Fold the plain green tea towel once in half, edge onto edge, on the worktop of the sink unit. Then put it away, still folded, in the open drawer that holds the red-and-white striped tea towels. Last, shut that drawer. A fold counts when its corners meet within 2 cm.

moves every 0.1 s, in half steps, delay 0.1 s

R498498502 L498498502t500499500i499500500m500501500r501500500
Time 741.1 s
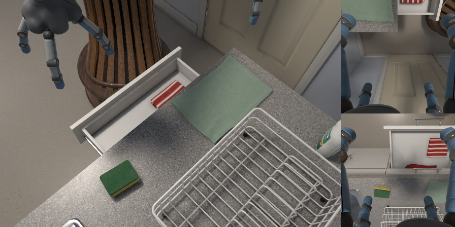C561 R438655382500600500600500498195t500390679i609500679m500609679r391500679e471596480 L566657440500600500400500501195t500610679i610500679m500390679r390500679e605596537

R510504500498500498500t500506500i494500500m500494500r506500500 L504502491t500494500i494500500m500506500r506500500
R529512495497500493500t500512500i489500500m500489500r511500500 L513506474t500488500i488500500m500512500r512500500
R553522490496502489500t500511500i489500500m500489500r511500500 L523512453500502500500t500489500i488500500m500512500r512500500
R572532483497502485500t500508500i489500500m500489500r511500500 L530516437t500491500i489500500m500511500r511500500
R585538481495502481500t500506500i489500500m500489500r511500500 L536518427t500495500i489500500m500511500r511500500
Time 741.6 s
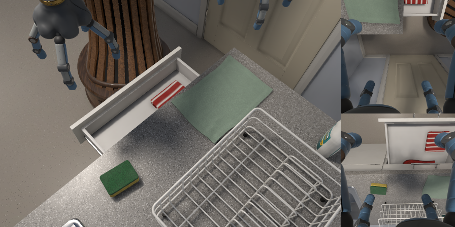C561 R447658380506600498600494497176t500402679i598500679m500598679r402500679e472597480 L570659433499600500400499502175t500597679i597500679m500403679r403500679e606597532

R587538480494502480500t500505500i489500500m500489500r511500500 L539520424498502498500t500495500i489500500m500511500r511500500
R587538482494502480500t500506500i489500500m500489500r511500500 L539520424498504498500t500494500i489500500m500511500r511500500
R587538484494502480500t500507500i489500500m500489500r511500500 L537520424t500493500i489500500m500511500r511500500
R587536482494502480500t500508500i489500500m500489500r511500500 L536526425496502497500t500492500i489500500m500511500r511500500
R587536482494502480500t500508500i489500500m500489500r511500500 L534534429496502497500t500492500i488500500m500512500r512500500
